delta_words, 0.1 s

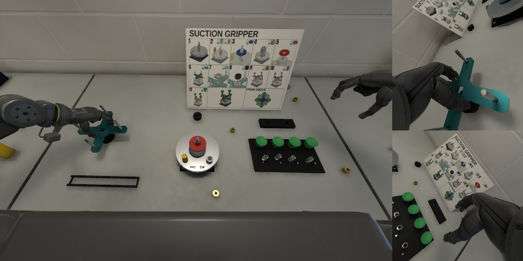R 401 279 260, 0 100 0, -42 0 91, 62, tips 13 2 105, 20 76 105, 5 76 105, -8 34 56, -18 33 50. L -335 431 282, 0 100 0, -66 0 -75, 52, tips 12 -6 105, 20 -70 105, 5 -71 105, -8 -34 49, -18 -34 44. Base. Head 0 57. Camera 500, 0 84 54, 100 0 0

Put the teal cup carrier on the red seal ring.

R right 0 tipaway 0 open 1t500500500i500500500l500500500 L right 48 up 28 near 7 ccw 12 close 15t501482499i500511499m499508499r500499499l500499499 B500500500
